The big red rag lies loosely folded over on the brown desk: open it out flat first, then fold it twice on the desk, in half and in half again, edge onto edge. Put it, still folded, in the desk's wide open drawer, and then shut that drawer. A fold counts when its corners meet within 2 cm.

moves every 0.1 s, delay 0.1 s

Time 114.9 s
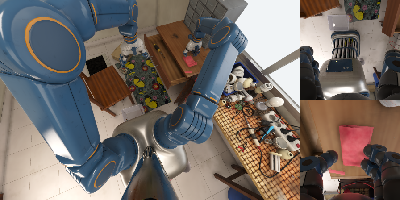C569 R582655405501600500598499521039t500469616i515531617m485530617e575573333 L481611350500600500593500536115t500572616i515429617m485429617e461531279

R505503496500533499500t500501500i500499500m500499500
R505503496500533498500t500504498i500498499m500498499
R505504496500533498500t500501500i500498500m500499500
R504504497500533499500t500502500i500499500m500498500e499502501
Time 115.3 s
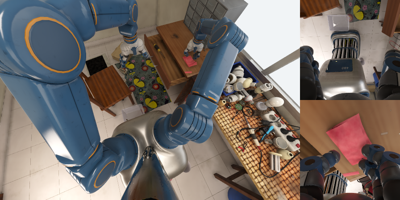C569 R584657403503600499596497471032t500473616i515528617m485527617e573572334 L481611350500600500593500536115t500572616i515429617m485429617e461531279

R503505497500532499500t500504499i500497499m500496499e500503501
R504506497500528499500t500499500i500499500m500499500
R503506497500522500500
R502508498500512500500i500500501
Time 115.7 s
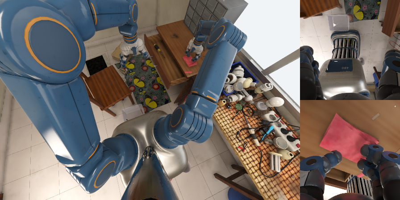C569 R586659402503600497571496430027t500475615i515526617m485524617e573573334 L481611350500600500593500536115t500572616i515429617m485429617e461530279

R502510498m500501500
R501512499
R500512499
R500511500
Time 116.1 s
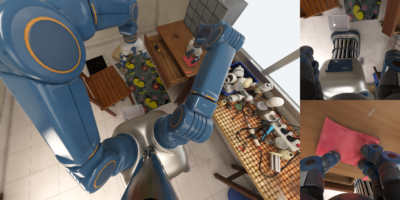C569 R586664401503600497563496423030t500473616i515526617m485525617e573575335 L481611350500600500593500536115t500572616i515429617m485429617e461530279

R501510500
R500506499
R500502499
hold
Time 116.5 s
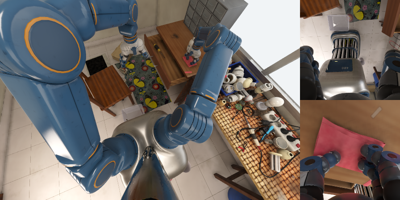C568 R586667402503600497564496423030t500473615i515526618m485525617e573577336 L481611350500600500593500536115t500572616i515429617m485429617e461531279

Rt500500501
R500502499499499500500
R499503499499494500500
R497503498499487500500t500499501
R495504497499484500500
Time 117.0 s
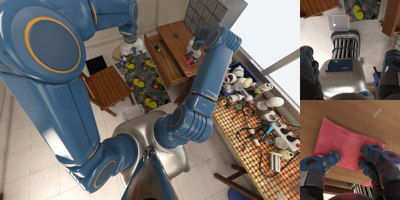C568 R586667402503600498566497425029t500474616i515526618m485525617e573577336 L481611350500600500593500536115t500572616i515429617m485429617e461531279

R495504497499483500500
R495504497499483500500t500497501
R495504498499483500500
R494504497499483500500t500496501
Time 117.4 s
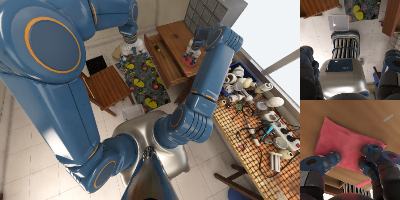C568 R585667401503600498582496444028t500475615i515526618m485525617e573576335 L481611350500600500593500536115t500572616i515429617m485429617e461531280

R494504497499484500500
R494504497499484500500t500495502
R494504498499483500500t500495502
R494504498499483500500t500494502
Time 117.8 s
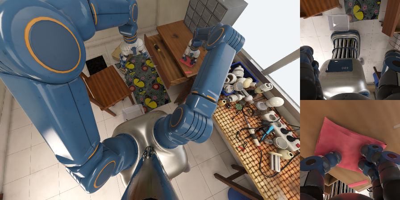C568 R583667401503600499594497465028t500475615i515526618m485525617e574575335 L481611350500600500593500536115t500572616i515429617m485429617e461531280

R494504498499483500500
R495504497499483500500
R495504497500483500500t500494503
R494504497500483500500
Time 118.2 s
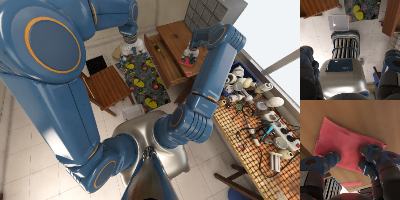C568 R581667400503600500599497489029t500474615i515526617m485525617e574574334 L481611350500600500593500536115t500572616i515429617m485429617e461530280

R494505497499483499500
R495505498499483499500
R495505497499484500500
R495505497499484500500t500494502
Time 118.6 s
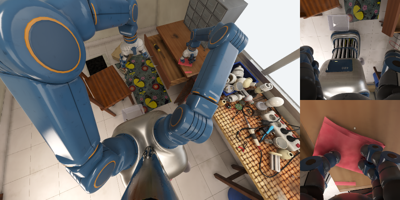C568 R579667400503600501599496514030t500474616i515526617m485525617e575573334 L481611350500600500593500536115t500572616i515429617m485429617e461531280

R495504497499483499500
R494504497499483499500
R494505497499483500500
R495505497500483500500
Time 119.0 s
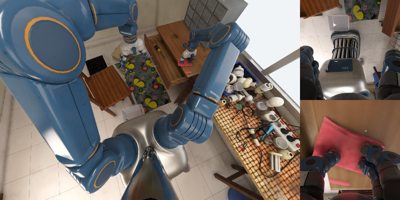C568 R577667399503600501593497537030t500473616i515526617m485525617e575572333 L481611350500600500593500536115t500572616i515429617m485429617e461531279

R495504497500483500500
R495504497499483500500
R495504497499485499500t500495501
R497504498500490499500
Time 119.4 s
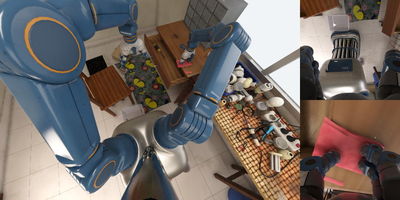C568 R575667399502600502580497559031t500473616i515526617m485525617e576572332 L481611350500600500593500536115t500572616i515429617m485429617e461531280

hold
hold
R500495499t500492501i500503500m500503500
R500490499t500487501i500507500m500508501
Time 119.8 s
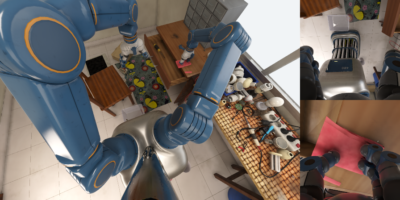C568 R574667399502600502575497566031t500472616i515526617m485525617e576572332 L481611350500600500593500536115t500572616i515429617m485429617e461530279

R499486499t500491500i500507500m500508500
R498483499t500498499
R497483498501503498500t500502499m500503500
R494483498502506495500t500503499
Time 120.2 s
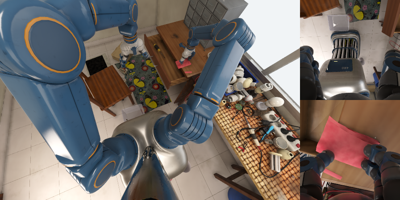C568 R574662398503600502575497566047t500462617i515532618m485532617e576568331 L481611350500600500593500536115t500572616i515429617m485429617e461530279

R490483496503508492500
R488483495504510490500
R492489496503507493500t500501500
R497496499
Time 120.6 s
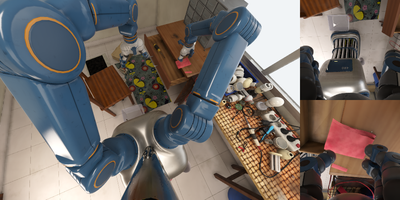C569 R570654397514599506581485556046t500465616i515533618m485533617e569559329 L481611350500600500593500536115t500572616i515429617m485429617e461531279

hold
hold
R493502498503502494500t500502500i500497500m500497500
R487504496507504487500t500501500i500498500m500499500
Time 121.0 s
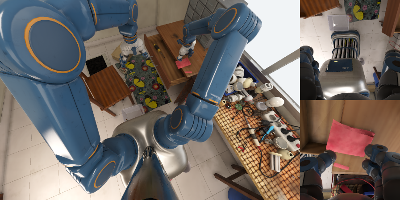C569 R569654396516598506582483554045t500465616i515533618m485533617e568557329 L481611349500600500593500536115t500572616i515429617m485429617e461531279

R481506495510506482500t500504499i500496499m500496499
R478507494512508479500t500501500i500499500m500499500e454494509
R476508494514508477500t500503499i500497499m500497499e448502511
R477510494514507476500t500501500i500499500m500499500
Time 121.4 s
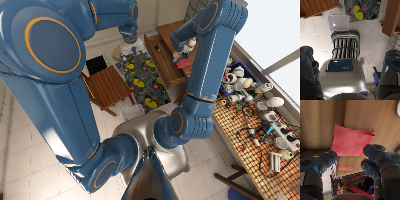C569 R561656394541590517579456543040t500468615i515530617m485531617e553554332 L481611350500600500593500536115t500572616i515429617m485429617e461531279

R480512495513506476500t500501500i500498500m500499500
R485515496512504475500t500504499i500496499m500497499
R491520497512501474500t500500501i500501500m500500501
R495523498511500474500e459552512
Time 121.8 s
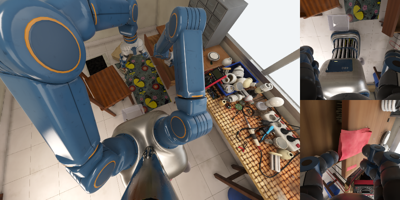C568 R553662392571565527560424525037t500469615i515528617m485529617e529562337 L481611350500600500593500536115t500572616i515429617m485429617e461530279

R500519500509500479500m500501501e479547510
R505514502506500486500e497535508
R511508503
R514504504
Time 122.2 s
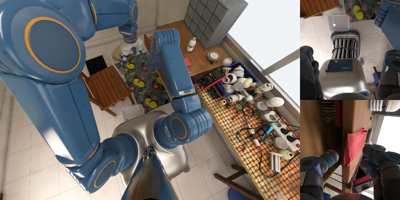C569 R553670392587536534533407513038t500469616i515530617m485530618e518582341 L481611349500600500593500536115t500572616i515429617m485429617e461530279

R514501505
R513500505
R508500503
hold
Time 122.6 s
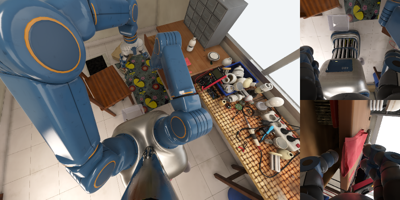C569 R559671395587535534532406513039t500469616i515530617m485530618e521584343 L481611350500600500593500536115t500572616i515429617m485429617e461530279

hold
R500499499500500499500
hold
R500500500t500506500i500496501m500494500
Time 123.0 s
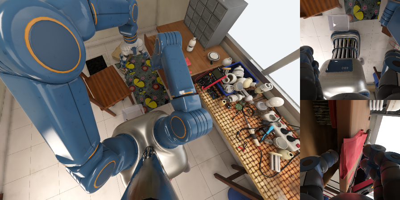C569 R559671395588534534531406513039t500469616i515530617m485530618e521584343 L481611350500600500593500536115t500572616i515429617m485429617e461530279

hold
Rt500506500i500495500m500494500
Rt500506500i500494500m500494500
Rt500506500i500494500m500494500
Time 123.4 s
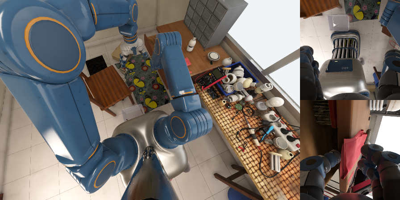C569 R559671395588534534531406513028t500475616i515526618m485524618e521584343 L481611350500600500593500536115t500572616i515429617m485429617e461530279

Rt500506500i500494500m500494500
Rt500506499i500494499m500493499
Rt500506499i500494499m500493499
Rt500506500i500494500m500493500
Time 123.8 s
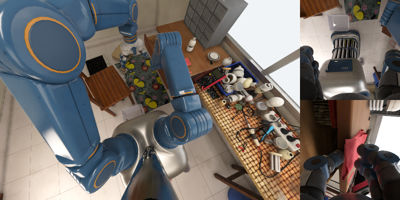C569 R559671395588534534531406513015t500481616i515520618m485518618e521584343 L481611350500600500593500536115t500572616i515429617m485429617e461530279

Rt500505500i500495500m500493503
Rt500505500i500494501m500493502
Rt500505500i500493502m500492499
Rt500505500i500493501
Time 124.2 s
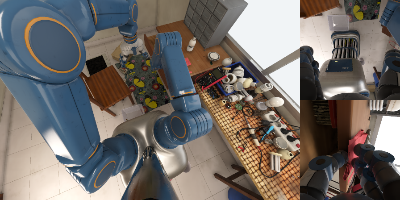C569 R559671395588534534531406513004t500487616i515514619m485512621e521584343 L481611350500600500593500536115t500572616i515429617m485429617e461530279

Rt500505500i500493500m500495498
Rt500506500i500494499
Rt500506499i500495498
Rt500505499m500496498
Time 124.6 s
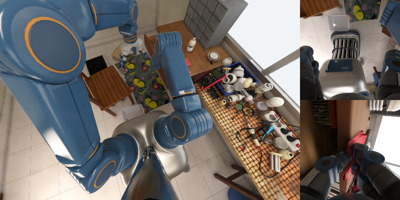C569 R559671395588534534531406513000t500491617i515510620m485509620e521584343 L481611350500600500593500536115t500572616i515429617m485429617e461530279

Rt500502498i499500500
Rt500504498i499500500m501499500
Rt500507496i499497499m501497499
Rt500510494i499494497m501494497
Rt500512493i499492496m501492496
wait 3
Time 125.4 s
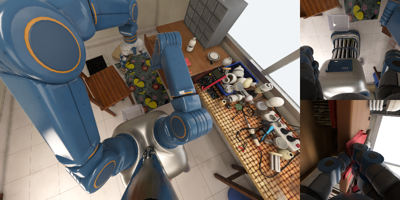C569 R559671395588534534531406513000t500493617i516509620m484509620e521584343 L481611350500600500593500536115t500572616i515429617m485429617e461530279

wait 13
R501489500498500508500
R502478500495500515500
R502473499492500520500i499492496
R500473499491500523500
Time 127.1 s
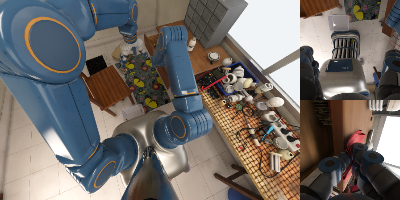C569 R560667395583545533542411516000t500493617i516509620m484509620e526575341 L481611349500600500593500536115t500572616i515429617m485429617e461531279

R500473500490500525500
R499475499490500525500
R497477501490500525500
R494480503490499524500
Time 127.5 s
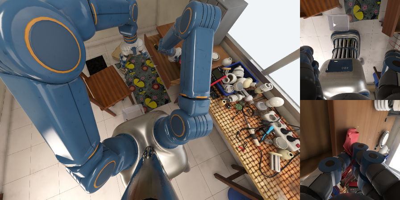C569 R559655395561575524570434527000t500494617i516509620m484509620e543556334 L481611350500600500593500536115t500572616i515429617m485429617e461531279

R492485505490493520500
R491490507490485515500
R489494509490480512500
R487496510490478511500e520511501
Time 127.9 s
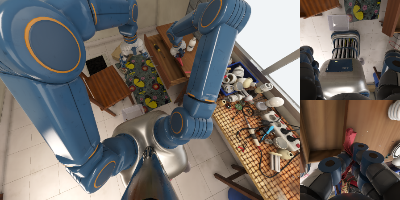C568 R556648397534593516581462545000t500494617i517509620m483509620e555551329 L481611350500600500593500536115t500572616i515429617m485429617e461530279

R486499510491477510500
R486500511491477510500
R486501511491477510500
R487504511491477509500
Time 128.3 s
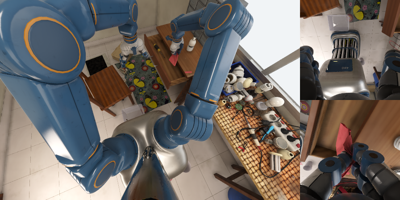C568 R550647402514598511565483574000t500494617i517509620m483509620e562557331 L481610350500600500593500536115t500572616i515429617m485429617e461530279

R489506511492476507500
R490508510494476506500
R492510509496475503500
R494512509499474501500
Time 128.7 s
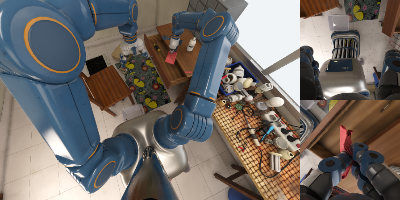C569 R545650406500600501536499593000t500494617i517509620m483509620e563568336 L481611349500600500593500536115t500572616i515429617m485429617e461530279

R494514509501473500500
R496516509501473500500
R496516509500474500500
R497515508500476500500
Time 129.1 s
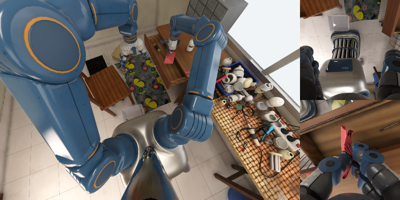C568 R542656411499600500496500600000t500494617i517509620m483509620e561576340 L481610350500600500593500536115t500572616i515429617m485429617e461530279

R497513506501480500500
R498510504501485500500
R499505502500492500500
hold
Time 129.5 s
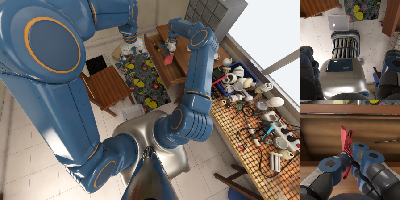C569 R541662414499600500466499594000t500494617i517509620m483509620e559583342 L481610350500600500593500536115t500572616i515429617m485429617e461530279

hold
hold
hold
hold
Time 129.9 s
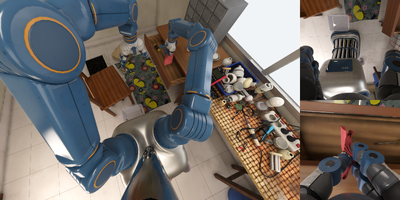C569 R541662414499600500464500593000t500494617i517509620m483509620e558584342 L481610350500600500593500536115t500572616i515429617m485429617e461530279

hold
R500511501503500502500e508506499
R499523503506500505500
R499530503507500507500
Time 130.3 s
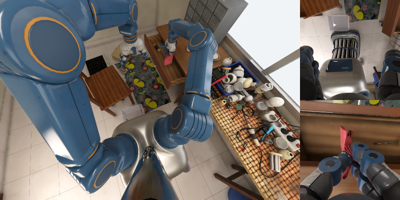C568 R541664414498600502464497593000t500494617i517509620m483509620e560585342 L481610350500600500593500536115t500572616i515429617m485429617e461530279

R499529503508500507500
R501526499508501506500
R503522494507501505500
R505517489506500503500
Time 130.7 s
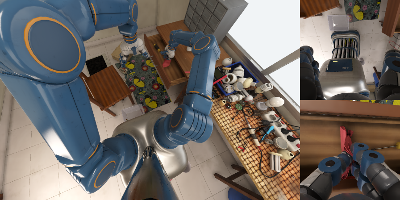C569 R541677415489599513465484592000t500494617i517509620m483509620e566590341 L481610349500600500593500536115t500572616i515429617m485429617e461530279

R506514485505500502500
R506512484504500502500
R506511483504500502500
R507511482503500501500
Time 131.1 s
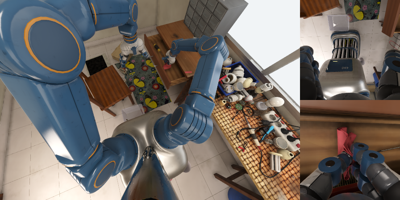C568 R543684409485597521466475591000t500494617i517509620m483509620e572588338 L481610350500600500593500536115t500572616i515429617m485429617e461530279

R507510482502501501500
R507510482502501501500
R506510483502500501500e510497494
R506511485
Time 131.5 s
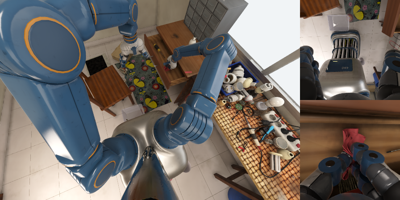C569 R546688401484595525467471590000t500494617i517509620m483509620e576584335 L481610350500600500593500536115t500572616i515429617m485429617e461530279

R506511487501500501500
R504512489
R504512490
R503512490
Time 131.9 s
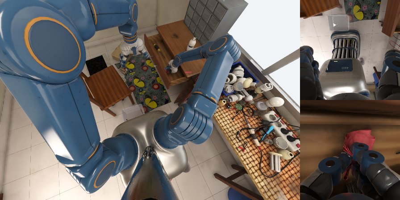C569 R549694396483595527468469589000t500494617i517509620m483509620e579585334 L481611350500600500593500536115t500572616i515429617m485429617e461530279

R503511491
R502507494
hold
hold
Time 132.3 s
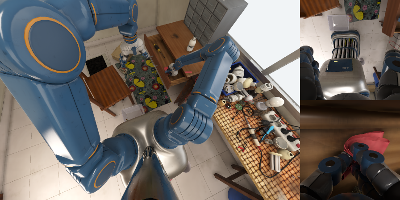C569 R550698392482595527468469589000t500494617i517509620m483509620e579586334 L481611350500600500593500536115t500572616i515429617m485429617e461530279

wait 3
Rt500509494
Rt500504496i498496498m502496498
Rt500494499i498504499m502504499
Rt500485500i498510497m502510497
Rt500483501i498513498m502513498
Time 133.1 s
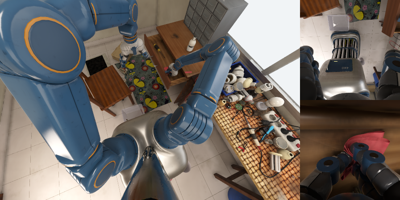C569 R550698392483595527468469589000t500493616i517509620m483509620e579586334 L481611350500600500593500536115t500572616i515429617m485429617e461530279

Rt500486500i499513499m501512499
Rt500493499i500507500m500507500
Rt500498499
hold
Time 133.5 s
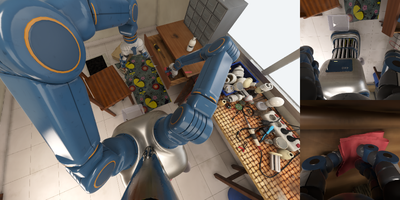C569 R550698392483595527468469589020t500477616i515520617m485520617e579586334 L481611350500600500593500536115t500572616i515429617m485429617e461530279

hold
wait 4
R503499493
R505496487
R504488489
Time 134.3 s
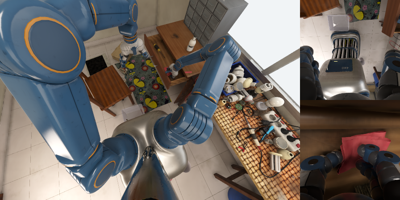C569 R551698390483595526468469589021t500477616i515521618m485521617e579585334 L481611349500600500593500536115t500572616i515429617m485429617e461530279

R502480495
R500476499499500499500
R498475503497500498500
R494473510493499495500
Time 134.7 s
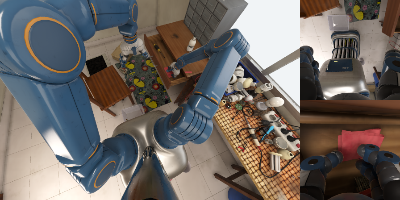C568 R551689388484595526467470590021t500477616i515521618m485521617e580577332 L481611350500600500593500536115t500572616i515429617m485429617e461531279

R493471515489499493500
R490469518487500492500
R490469518487500491500
R491474515490499493500
